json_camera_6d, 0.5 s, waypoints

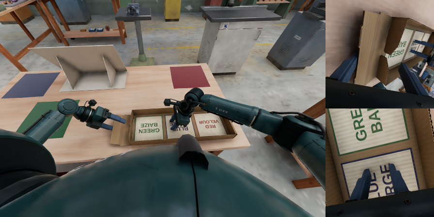R 51 80 630, -35 60 72, -7 -79 61, 36. L -215 79 592, 72 39 58, 69 -48 -54, 80. Base. Head 10 52. Camera 564, 0 -62 -79
{"right": {"position": [0.051, 0.080, 0.630], "rotation": [-0.935, -0.163, -0.314, -0.069, -0.786, 0.614], "gripper": 0.036}, "left": {"position": [-0.215, 0.079, 0.592], "rotation": [-0.069, -0.785, 0.616, 0.692, -0.482, -0.537], "gripper": 0.080}, "base": [0.000, 0.000, 0.000], "head": [0.175, 0.907]}

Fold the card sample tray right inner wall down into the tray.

{"right": {"position": [0.051, 0.087, 0.636], "rotation": [-0.936, -0.163, -0.314, -0.069, -0.786, 0.614], "gripper": 0.036}, "left": {"position": [-0.214, 0.078, 0.591], "rotation": [-0.069, -0.785, 0.616, 0.692, -0.482, -0.538], "gripper": 0.080}, "base": [0.000, 0.000, 0.000], "head": [0.173, 0.907]}
